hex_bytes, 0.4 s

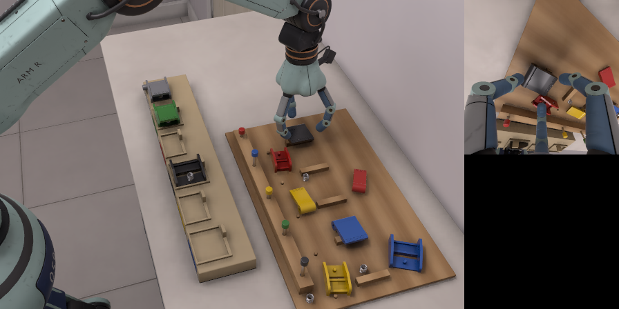R 137 738 786, 6 99 -13, 27 -14 -95, 65, tips 0 -41 147, 35 20 147, -35 20 146. Base. Camera 794, 0 73 69, 100 0 0

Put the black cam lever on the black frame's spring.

7EF7D085980A7DC7FB897800800800800800800800800800800800800
